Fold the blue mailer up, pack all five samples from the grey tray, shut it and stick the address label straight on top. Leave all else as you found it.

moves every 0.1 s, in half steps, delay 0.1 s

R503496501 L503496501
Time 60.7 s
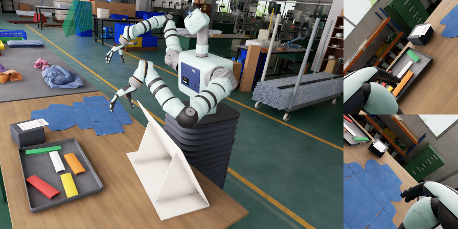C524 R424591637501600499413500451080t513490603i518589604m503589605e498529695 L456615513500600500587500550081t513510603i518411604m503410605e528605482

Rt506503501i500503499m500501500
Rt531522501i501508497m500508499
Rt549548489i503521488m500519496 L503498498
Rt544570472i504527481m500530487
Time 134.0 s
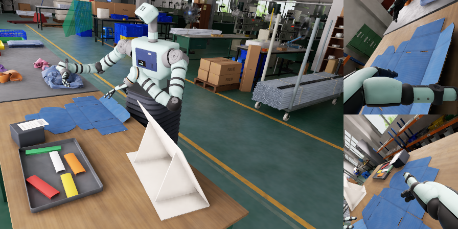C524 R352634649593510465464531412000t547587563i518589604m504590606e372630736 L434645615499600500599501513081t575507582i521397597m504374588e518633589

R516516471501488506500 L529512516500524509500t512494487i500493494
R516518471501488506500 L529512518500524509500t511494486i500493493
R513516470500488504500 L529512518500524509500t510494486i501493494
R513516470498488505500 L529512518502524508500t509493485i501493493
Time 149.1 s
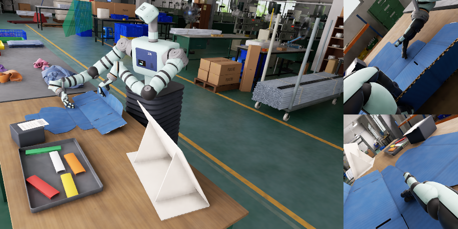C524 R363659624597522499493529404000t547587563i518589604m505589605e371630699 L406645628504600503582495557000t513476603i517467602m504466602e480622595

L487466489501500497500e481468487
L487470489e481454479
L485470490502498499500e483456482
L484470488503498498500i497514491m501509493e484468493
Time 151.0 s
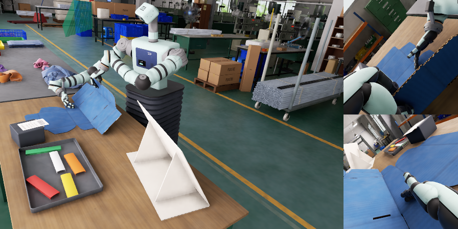C524 R363659624597522499493529404000t547587563i518589604m505589604e371631699 L397630621509599506581489557000t513476603i517467602m504466601e471606591

Rm495502501 L476476481501500497500
Rm495501501 L475476480501500497500
Rm495500501 L475478480502498499500
Rm495501501 L473480481502498499500
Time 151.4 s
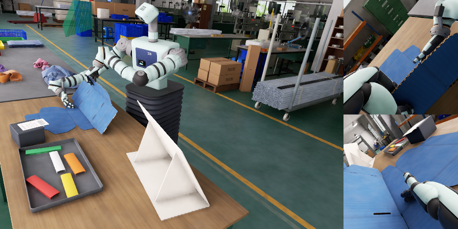C524 R362659624597522499493529404000t547587563i518589604m505589605e370630699 L391625617512599507581486557000t513476603i517466602m504466601e468601592

L473482481502500499500
Rm495502500 L472482479502500499500t503475490m501513489
Rm495503499 L472484479
Rm495504498 L472488479500500500500
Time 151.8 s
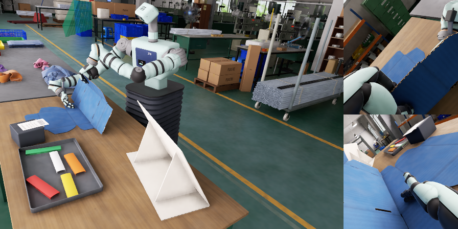C524 R362659624597522499493529404000t547587563i518589604m505589606e370631699 L384621612514599510581483557000t513476603i517466602m504466601e464597594

Rm495503497 L477492483500500500500
Rm495503497 L483494486500500500500
Rm495504498 L491494491500500500500
Rm495504500
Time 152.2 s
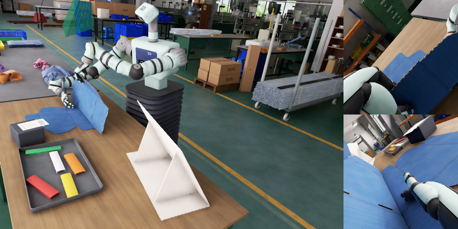C524 R363659624597522499493529404000t547587563i518589604m505590604e371631699 L379620609515598510581482556000t513476603i517466602m504466601e461594597

Rm495500501 Lm501514488
Rm495498502
Rm495496502
L496498497
Rm495497502 L492498493
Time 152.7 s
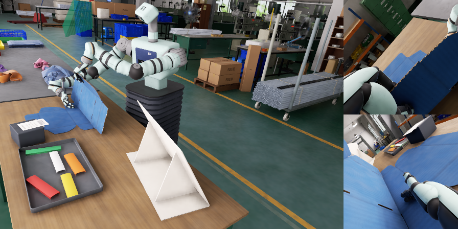C524 R362659624597522499493529404000t547587563i518589604m505589605e371630699 L379620609515598510581482556000t513476603i517466602m504466601e460593597

Rm495499501 L485498490500500500500
Rm495500501 L478498485501500497500i498513492m502514486
Rm495502499 L474498482
Rm495503498 L476498481500498500500
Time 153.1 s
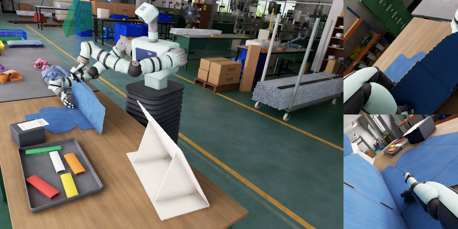C524 R362659624597523499492529404000t547587563i518589604m504588606e370631699 L375619606517598511580480556000t513476603i517466602m504466601e458591600

L476500481
Rm495504497 L476504481500500500500
Rm495504498 L481504486
Rm495504499 L485504490e490480515
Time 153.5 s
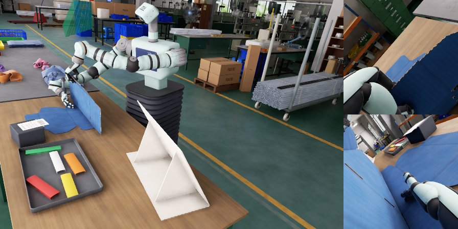C524 R363659624597522499493529404000t547587563i518589604m504589604e371631699 L369619602518597513580478556000t513477603i517466602m504466601e453586605

Rm495503500 L491504491e495486507
Rm495501501 Li498512493m502514488e497496504
Rm495499502
Rm495498502
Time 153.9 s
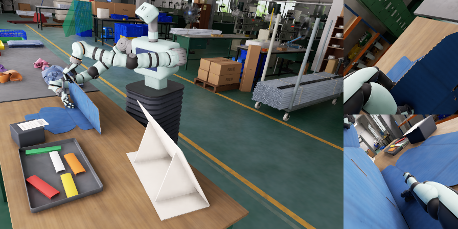C524 R363659624597522499493529404000t547587563i518589604m504589605e371630699 L367619601518597513580478556000t513477603i517466602m504466601e452582607

hold
Rm495500501 L507502505
Rm495501500 L520500512
Rm495502499 L531500519497500504500
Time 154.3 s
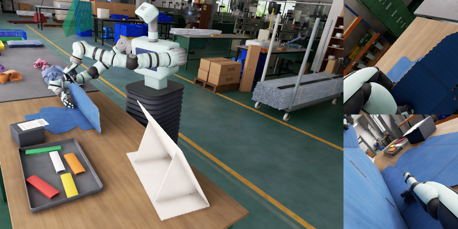C524 R362659624597522499493528404000t547587563i518589604m504588606e371630699 L368619601518598512580478556000t513476603i517466602m504466601e452582607

Rm495503498 L540500526
Rm495503497 L544502530497500504500
Rm495504497 L546504529497500504500
L546506529497500502500
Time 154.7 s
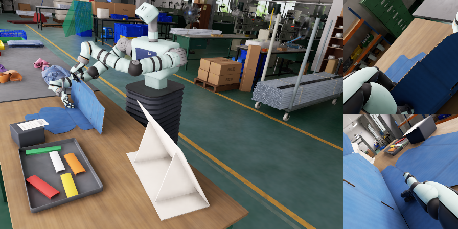C524 R363659624597522499493529404000t547587563i518589604m504589604e371630699 L376619607515598511581482556000t513476603i517466602m504466601e458589598

Rm495505500 L546510529497500502500
Rm495501501 L546514529497500504500
Rm495498502 L545516527
Rm495498502 L544520526498500501500
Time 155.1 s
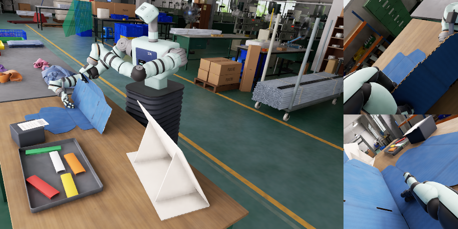C524 R363659624597522500493529404000t547587563i518589604m504589605e371630699 L386622613512599508581486557000t513476603i517467602m504466601e464595593

Rm495498502 L542524527497500502500
Rm495499501 L536522523
Rm495501500 L528516517499498503500t503475491i498510494
Rm495503499 L518510511
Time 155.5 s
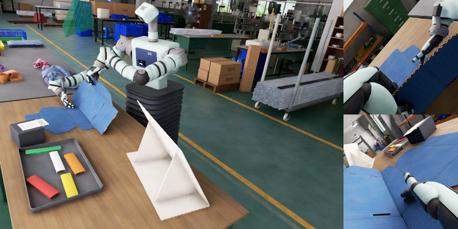C524 R362659624597522499493528404000t547587563i518589604m504588606e371630699 L394626619510599507581488557000t513477603i517467602m504467600e469599590

Rm495504498 L509504504500500500500
Rm495505498
Rm495505498
Rm495506498
R499494503m495506498
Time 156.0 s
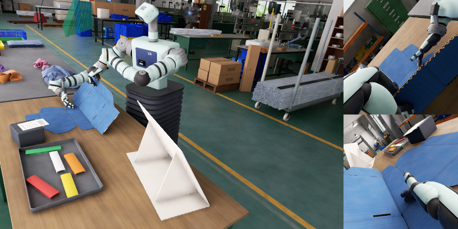C524 R363659624597522499493529404000t547587563i518589604m504589605e371630699 L395627620509599506581489557000t513477603i517467602m504467600e470600589

R495482503m495507498
R485472511503502501500m495505499
R477472524498504501500m499500501
R469478535497508502500m503496502
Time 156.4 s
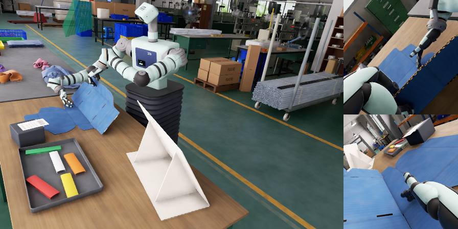C524 R360655626597523499492529405000t547587563i518589604m499595603e369629701 L395628619509599507581488557000t513477604i517467602m504467600e470600589

R468486541498508501500m504495502
R468488541498508501500m503496501
R465492540497510502500 Lt503474490i498509495
R465494540496508500500
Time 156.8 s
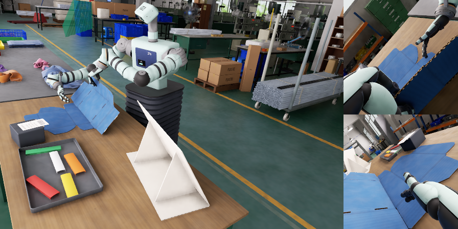C524 R352653634597524492485527405000t547587563i518589604m503590605e367628708 L395628620509599506581489557000t513477604i517467602m504467600e470600589

R466496542496508500500
R470494537497508502500
R479494528498506501500
R490496515498502501500
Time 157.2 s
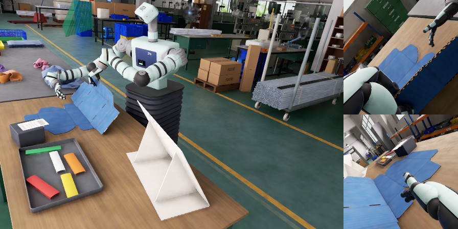C524 R344652642596524485479524405000t547587563i518589604m503590605e366627714 L395628620509599506581489557000t513477604i517467602m504467600e470600589

R498496505
hold
hold
L510504506
L518512511498500501500
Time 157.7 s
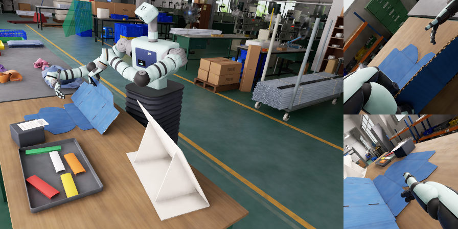C524 R343652643596524484479523405000t547587563i518589604m503590605e365626714 L395628620509599507581489557000t513477604i517467602m504467600e470600589

L524518514497500502500
L529524516497500504500
L530528517i498508496
L529530518499498503500
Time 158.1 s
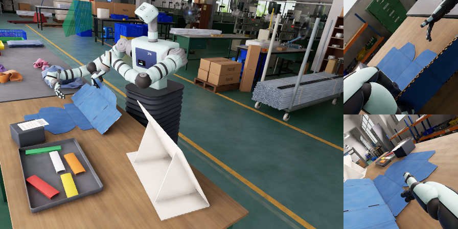C524 R343652643596524484479523405000t547587563i518589604m503590605e365626714 L399632623508600505582491557000t514477604i517467602m504467600e473604588

L527534519497498504500
L526534518497500504500
L522536515
L520538512498498501500
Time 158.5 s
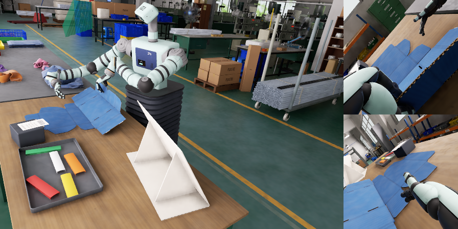C524 R343652643596524484479523405000t547587563i518589604m503590605e365626714 L405640626505600503582495557000t514477604i517467602m504467600e476609588

L518538511497498504500
L517540509
L514540508499500503500
L511538508497500504500
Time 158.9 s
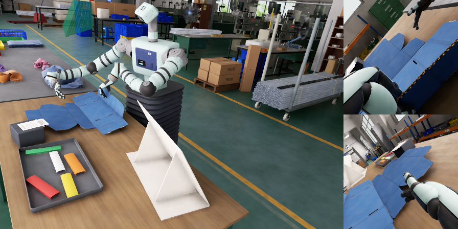C524 R343652643596524484479523405000t547587563i518589604m503590605e365626714 L408649629503600501582497557000t514477604i517467602m504467600e480615590

L510532506
L506520503
L504510500
hold
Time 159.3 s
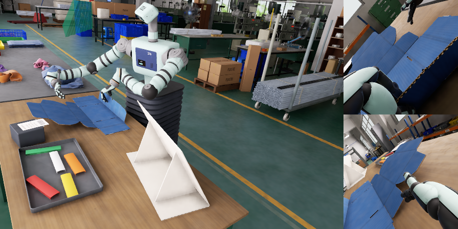C524 R343652643596524484479523405000t547587563i518589604m503590605e365626714 L409656630501600500582499557000t514477604i517467602m504467600e482619591

hold
Ri501512494m500521494 L503498501
Ri505531477m501538481
Ri505531476m501531485
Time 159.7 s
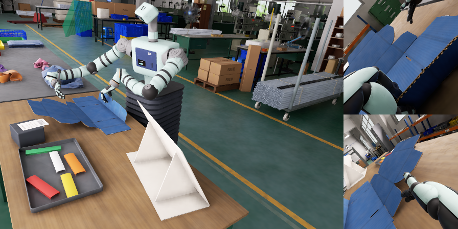C524 R343652643596524484479523405000t547587563i518591603m503594605e365626714 L409657630501600500582499557000t514477604i517467602m504467600e482620591

Ri504522481m501519486
Ri501508492m500507493
Ri500503496
hold
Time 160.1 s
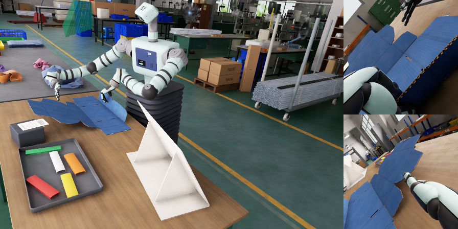C524 R343652643596524484479523405023t547587562i522619583m504627588e365626714 L409657630501600500582499557000t514477604i517467602m504467600e482620591

Ri500502498 Lt501474489i499507496m501513488
hold
R501498502
R498500501498498508500
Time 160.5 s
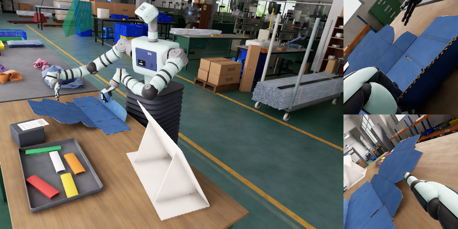C524 R343652643596524484479523405024t547587562i522620582m504629585e365626714 L409657630501600500582499557000t514477604i517467602m504467600e482620591

R496502500493496516500i500502498
R492504502488492523500
R489508501486490528500
R489508501485490531500
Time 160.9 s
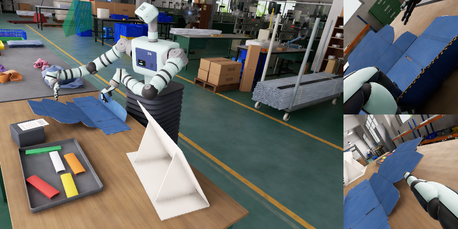C524 R341654644593534486480516403025t547587562i522622580m504629585e365626713 L409657630501600500582499557000t514477603i517467602m504467600e482620591

R490506503485490531500i500499501
R490506503485490531500
R489508501485490531500
R489508501484490529500
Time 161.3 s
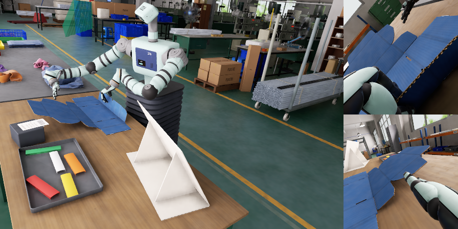C524 R338657644584553488485500401025t547587562i522621581m504629585e365625711 L409657630501600500582499557000t514477603i517467602m504467600e482620591

R490508503484490529500
R490508503485490531500
R490508503485490531500
R490508503484490529500
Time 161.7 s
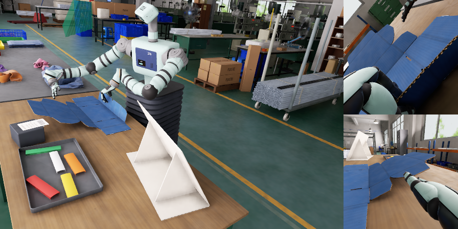C524 R334660644571570486495486401025t547587562i522621581m504629585e365626711 L409657630501600500582499557000t514477603i517467602m504467600e482620591

R488508500484492529500e507510492
R488512491485492531500
R490516483485490531500
R488518479485490531500
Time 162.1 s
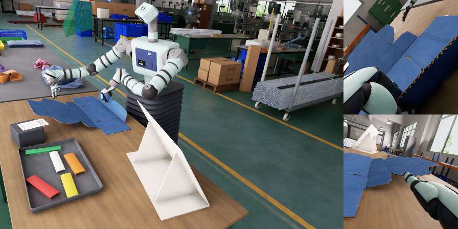C524 R331664644554582481506474404025t547587562i522621581m504629585e366628710 L409657630501600500582499557000t514477603i517467602m504467600e482620591

R486518476485490531500
R486518476485490531500
R489520476485490531500
R487520477485492531500
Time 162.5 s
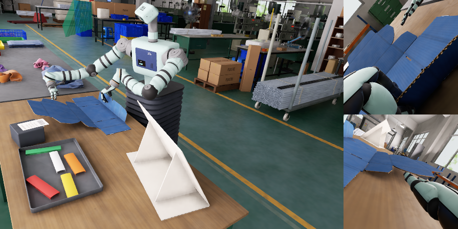C524 R327669638536590475521466408025t547587562i522621581m504629585e367628704 L409657630501600500582499557000t514477603i517467602m504467600e482620591

R487516477486492528500
R490512483490492524500
R496508489494496517500
R499500494496498509500
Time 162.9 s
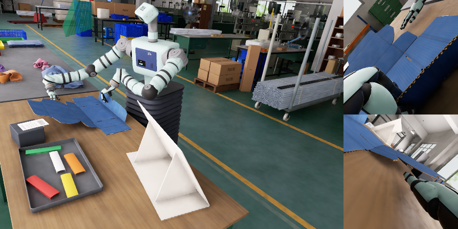C524 R323674633519593467534463414025t547587563i522621581m504629585e367627699 L409657630501600500582499557000t514477603i517467602m504467600e482620591

hold
hold
hold
R507496492
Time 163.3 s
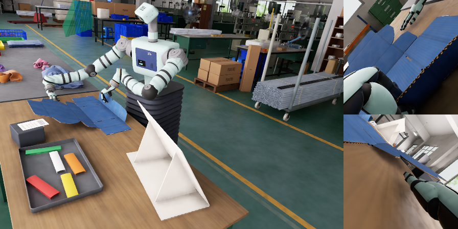C524 R322674632515593466537463415025t547587563i522621581m504629585e367627699 L409657630501600500582499557000t514477603i517467602m504467600e482620591

R511496482 Lt500474489
R514496476
R516496471
R516496468
